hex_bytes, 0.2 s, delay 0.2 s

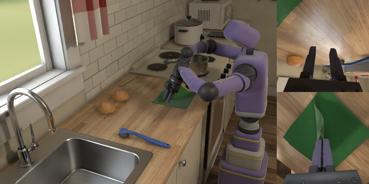R 175 660 1432, -37 92 -16, -40 1 92, 1. L 117 681 1284, -42 90 -14, 31 0 -95, 25. Camera 759, -2 44 90, 100 5 0

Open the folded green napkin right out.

7F18D980A7E17E5851FFF9947D07BC800800800A17
